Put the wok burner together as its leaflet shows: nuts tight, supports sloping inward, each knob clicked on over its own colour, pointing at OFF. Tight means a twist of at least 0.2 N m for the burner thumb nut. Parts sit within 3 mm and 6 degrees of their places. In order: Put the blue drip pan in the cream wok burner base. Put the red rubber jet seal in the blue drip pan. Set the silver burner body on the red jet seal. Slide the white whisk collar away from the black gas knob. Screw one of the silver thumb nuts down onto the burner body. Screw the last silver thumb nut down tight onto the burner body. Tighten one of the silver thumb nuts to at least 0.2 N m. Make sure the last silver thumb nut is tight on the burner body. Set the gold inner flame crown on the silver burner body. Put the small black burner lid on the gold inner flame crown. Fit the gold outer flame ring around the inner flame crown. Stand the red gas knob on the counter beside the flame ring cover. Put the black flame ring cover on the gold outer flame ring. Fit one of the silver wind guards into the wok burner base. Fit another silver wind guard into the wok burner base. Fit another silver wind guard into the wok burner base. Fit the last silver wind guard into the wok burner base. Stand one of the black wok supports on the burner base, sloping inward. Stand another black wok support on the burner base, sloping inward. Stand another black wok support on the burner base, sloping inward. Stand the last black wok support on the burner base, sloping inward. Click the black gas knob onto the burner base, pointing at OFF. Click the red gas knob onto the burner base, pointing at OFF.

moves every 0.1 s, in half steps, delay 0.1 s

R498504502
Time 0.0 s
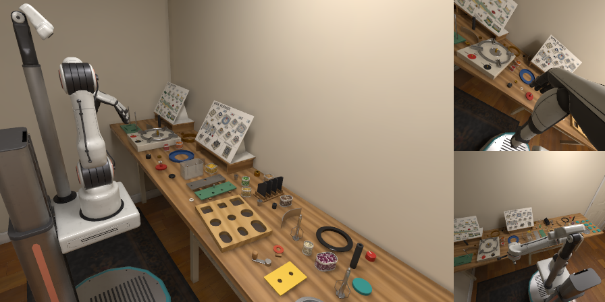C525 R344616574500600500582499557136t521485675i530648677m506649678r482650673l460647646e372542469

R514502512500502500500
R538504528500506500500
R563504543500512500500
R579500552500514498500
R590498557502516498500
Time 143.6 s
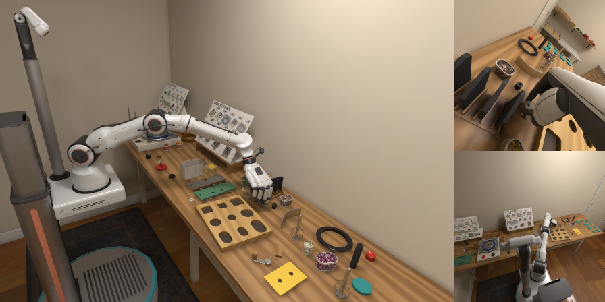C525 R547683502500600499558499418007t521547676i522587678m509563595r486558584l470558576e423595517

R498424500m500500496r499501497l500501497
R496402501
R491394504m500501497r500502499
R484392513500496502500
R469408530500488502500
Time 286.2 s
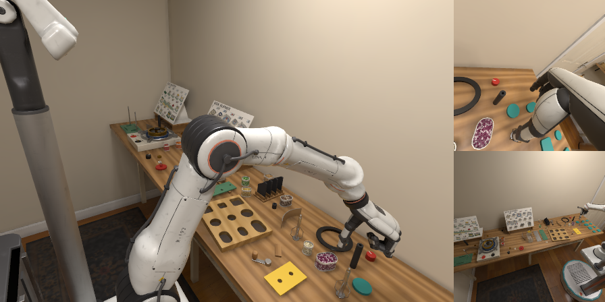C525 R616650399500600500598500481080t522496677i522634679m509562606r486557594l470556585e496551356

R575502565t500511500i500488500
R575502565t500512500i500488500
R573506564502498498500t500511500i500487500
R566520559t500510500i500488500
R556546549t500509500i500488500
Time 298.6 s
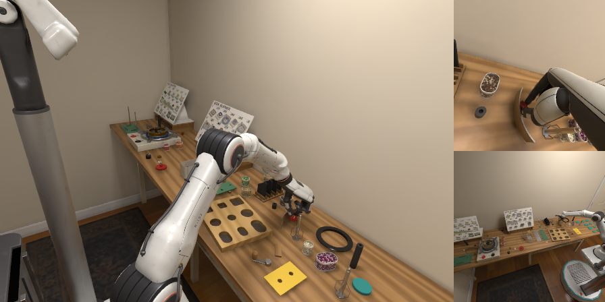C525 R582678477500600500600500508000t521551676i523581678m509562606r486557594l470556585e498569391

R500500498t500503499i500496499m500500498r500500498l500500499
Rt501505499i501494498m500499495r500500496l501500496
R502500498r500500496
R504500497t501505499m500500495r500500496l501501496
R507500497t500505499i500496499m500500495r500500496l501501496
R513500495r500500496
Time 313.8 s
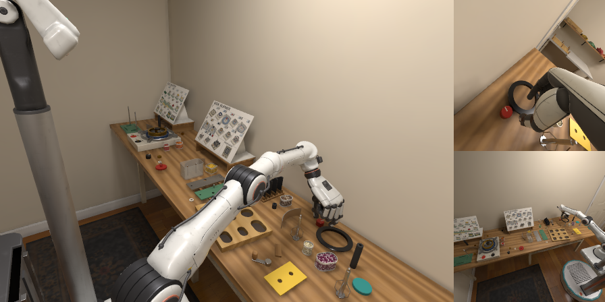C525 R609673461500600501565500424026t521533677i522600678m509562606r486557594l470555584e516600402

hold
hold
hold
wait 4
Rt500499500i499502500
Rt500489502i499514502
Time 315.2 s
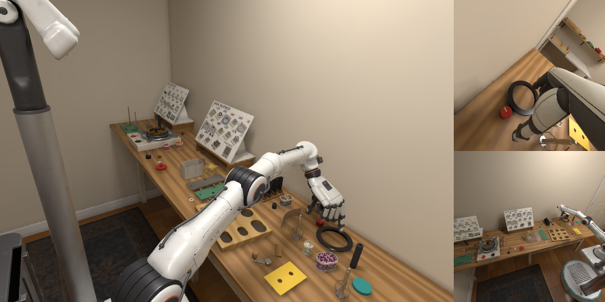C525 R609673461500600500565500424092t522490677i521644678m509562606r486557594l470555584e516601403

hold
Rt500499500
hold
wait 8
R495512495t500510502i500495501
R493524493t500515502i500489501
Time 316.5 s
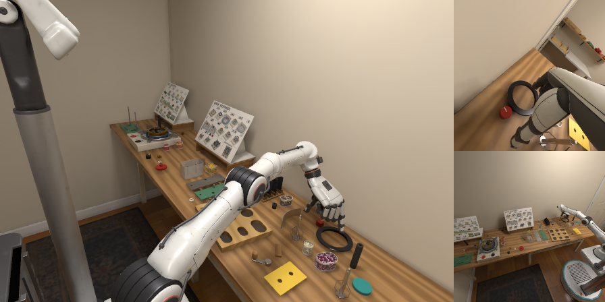C525 R609673461500600500565500424098t521484675i521645677m509562606r486557594l470555584e516601403

R493532495t500514501i500491500
R496532499t500510499i500494498
R498530498t500509499i500493499
R499524496t500511500i500489500
R499512496t500513500i500487500
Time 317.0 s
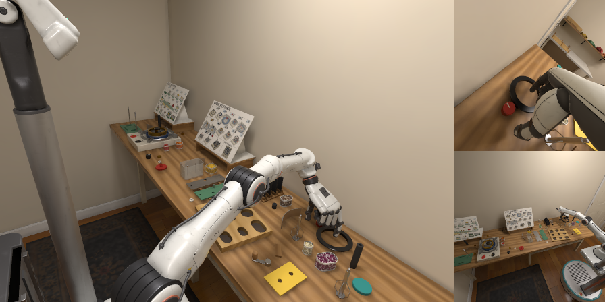C525 R607681460500600500565500424070t521505676i521629678m509562606r486557594l470555584e516601403

Rt500512500i500488500
Rt500509497i500488492
Rt500508492i500488485
Rt501509484i502488480
Ri502490487
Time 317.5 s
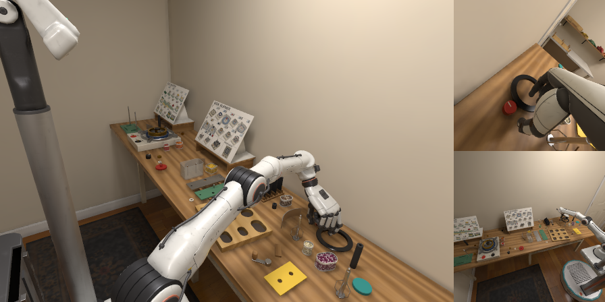C525 R607683460500600500565500424040t522523673i522607669m509562606r486557594l470555584e516601403

Rt501503491i502492495
Rt501507493i500497499
Rt501505495i500498500
hold
Rt500502499
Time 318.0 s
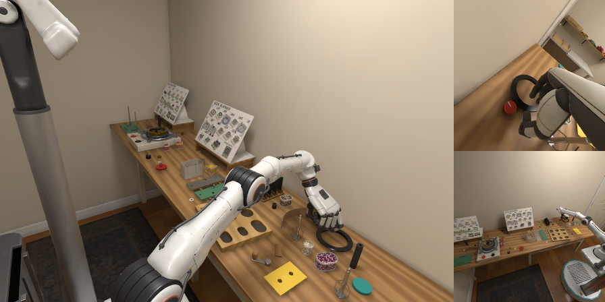C525 R607683460500600500565500424024t523534656i524596657m509562606r486557594l470555584e516601403

Ri500499500
Rt500502500
R502506498500502500500t501503499i501497499m500500499r500500499l500500499
R504524497500506500500t500501500i500499500m500500499r499500500l501500500
R506538497500508500500t500503499i500497499m500500499r500500499l501500499
R504538497t500502500i499501500m500500501r500500501l500500501
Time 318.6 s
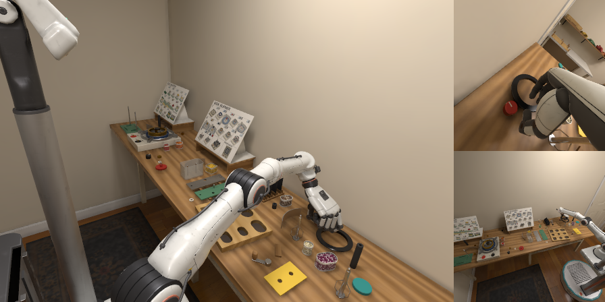C525 R608685460500600499564500423019t524537654i524593656m509562605r486557593l470555584e517604404

R501526496i500501500
Rl500500501
hold
hold
Rt500504500i500496501
hold
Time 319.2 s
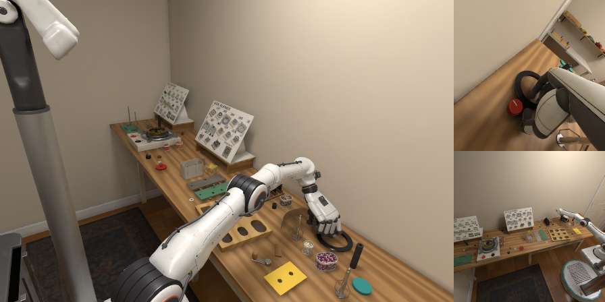C525 R609691460500600499562499422017t524539654i524593655m509561606r486557594l470555585e518608405

Rt500504500
Rt501503500i501496500
Rt500498500i500496500
Ri500496501
Rt500497500i500496501
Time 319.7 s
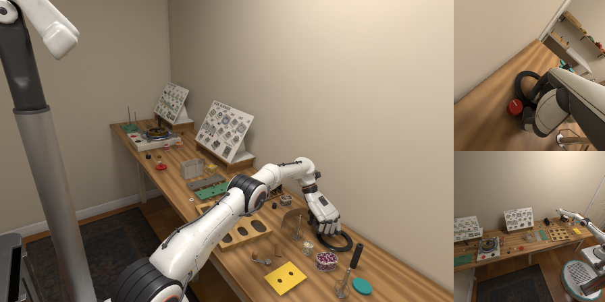C525 R609691460500600499562499422010t524543654i525588656m509561606r486557594l470555585e518608405

Ri500496501
Ri500495500
R498500498i500496500
Ri500496500
Ri500496500
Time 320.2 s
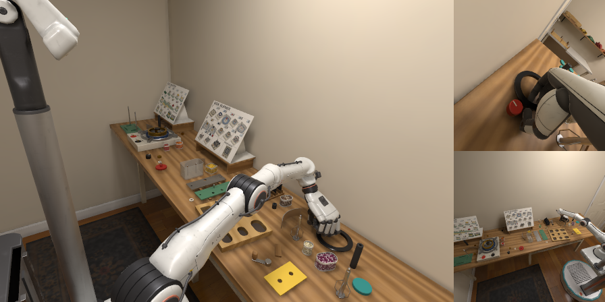C525 R609691460500600499562499422010t524540654i526581656m509561606r486557594l470555585e518608405

Ri500496501
Rt500505500i500499500m500500499r500500499
Rt501508498i501497498m500500496r500500496l501501497
Rt501511497i501494496m500499495l501501496
Rt501510497i501493496m500500495r500500496
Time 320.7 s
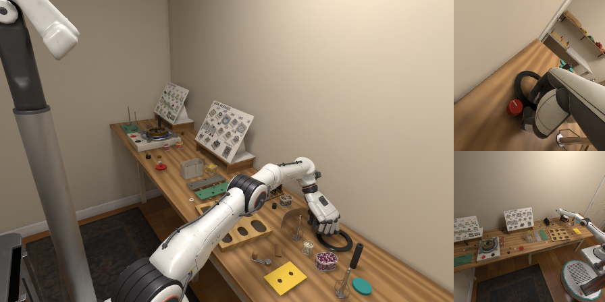C525 R609691460500600500562499422005t524544654i526579656m509562603r486557592l470556583e518608405

Rt501511497i501491496m500500495r500500496l501501496
Ri502491496m500500495r500500496
Rm500500496r500501496l500501497
Rm500500496r500501496l500501497
Rm500500496r499501496l500501497
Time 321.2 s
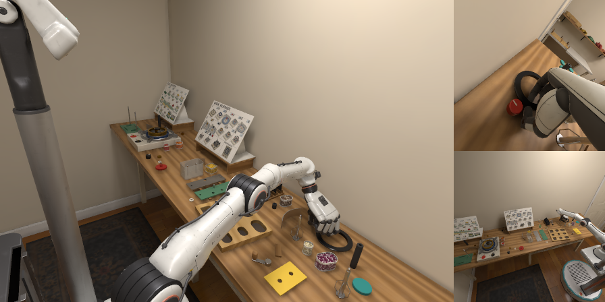C525 R609691460500600499562499422004t524545654i527579656m509561595r486558585l470557577e518608405

Ri501490495m500501496r499501496l500501497
R499496496502500502500
R501492494507500505500i501491495m500502498r500502497l500501498
R503488493510500508500
R503482493510500508500
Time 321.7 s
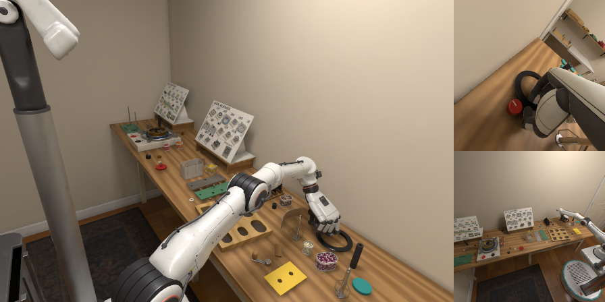C525 R609690460498600502562503422005t524545655i526580657m509563590r486560580l469559573e518607404

R503482493510500508500
R503482493512500508500
R502484491512500508500
R502484491510500508500
R503484493509502506500
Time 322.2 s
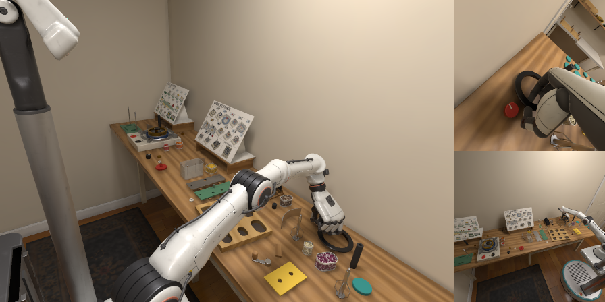C525 R609687459490599511562515423005t524545655i526580657m509564590r486560580l469560573e520602400

R503484493511502506500
R501484494512500508500
R501482494510500508500
R501486494510500508500
R503486493510500508500
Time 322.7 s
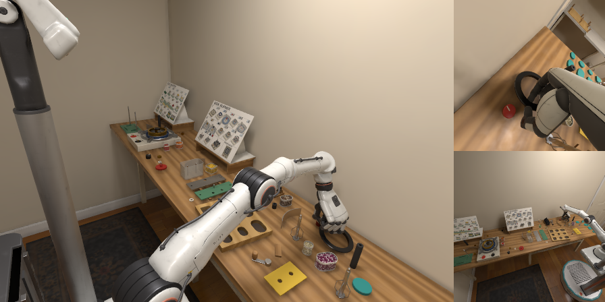C525 R609683459483596520560526424005t524546655i526580657m509564590r486560580l469560573e522598396

R498486500509500506500
R488490512507500505500
R480494522505500503500
R476496527
R475496529
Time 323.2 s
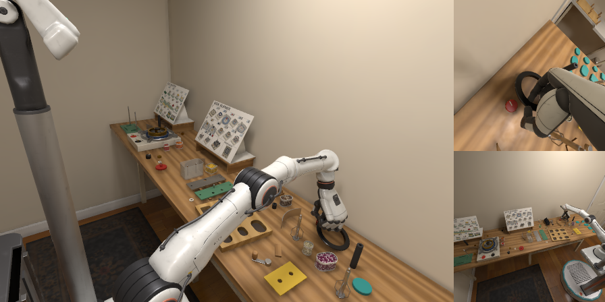C525 R607681463478594527558534426005t524546655i526580657m509564590r486560580l469560573e522597395

R473498529498500498500
R478502522495500497500
R486506511495500495500
R494508503493500493500t501508497i502490495m500500499r499501499
R496508501493500493500
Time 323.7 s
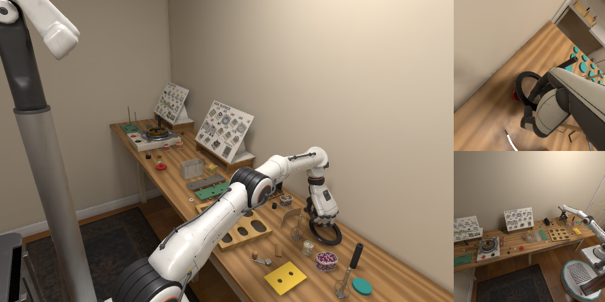C525 R602682469481596523559530425004t524546654i526580657m509564590r486560580l469560573e519600399

R494508501493500493500
R496506501493500493500
R496506501493500495500
R496506499493500497500
R496504499495500497500
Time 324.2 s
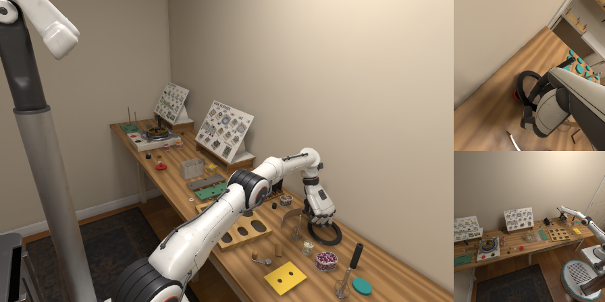C525 R601685469487598516561520423004t524546655i526579657m509564589r485561579l469560573e518604403

R496506499495500497500
R498504498495500497500
hold
R498502498
hold
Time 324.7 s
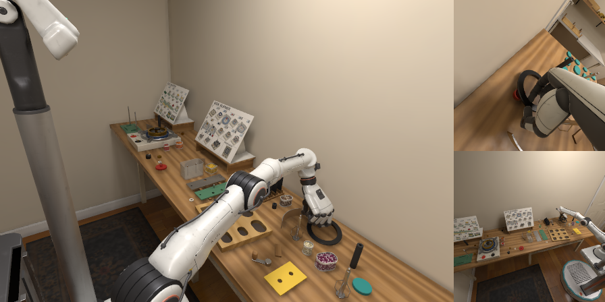C525 R601686469490599513561516423005t524546655i526579657m509564589r485561579l469560573e517605404

hold
R500498498
hold
R499498496
hold
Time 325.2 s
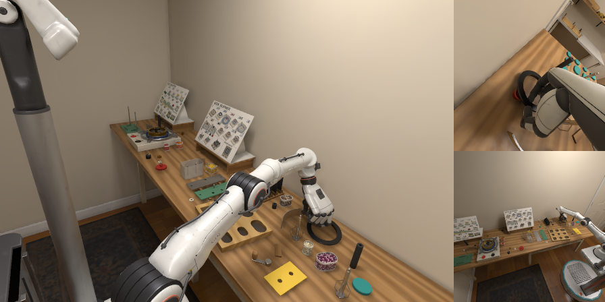C525 R601685470489599513561516423004t525546654i526579657m509564589r485561579l469560573e517606404

R500496498
hold
hold
hold
R497500496t500506498i502492496
R499502494t500502499i501497499
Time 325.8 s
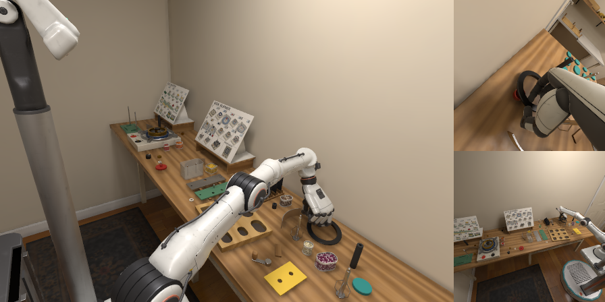C525 R601685470489599513561517423004t525546654i526579657m509564589r485561579l469560573e517607404

R499504494t500499500i500501500
Rt500499500i499502500
Rt500499500i499503500
Rt500498500i499503500
Rt500495501i499507500m500499503r500499502l500499502
